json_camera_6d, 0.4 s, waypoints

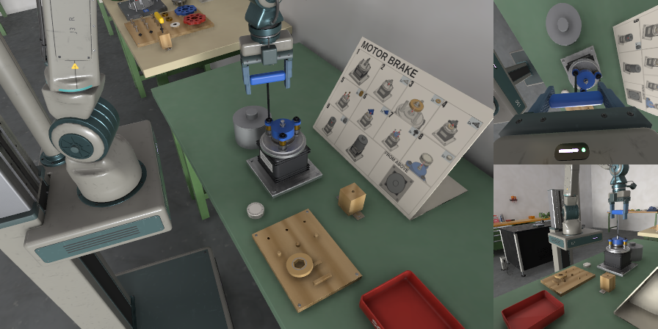R 50 -190 858, 8 71 70, 98 -17 6, 84. Base. Camera 737, -8 -71 -70
{"arm": {"position": [0.050, -0.190, 0.858], "rotation": [-0.157, -0.685, 0.712, 0.985, -0.166, 0.057], "gripper": 0.084}, "base": [0.000, 0.000, 0.000]}

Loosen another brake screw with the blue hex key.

{"arm": {"position": [0.050, -0.190, 0.858], "rotation": [0.694, -0.543, 0.472, 0.716, 0.452, -0.533], "gripper": 0.074}, "base": [0.000, 0.000, 0.000]}
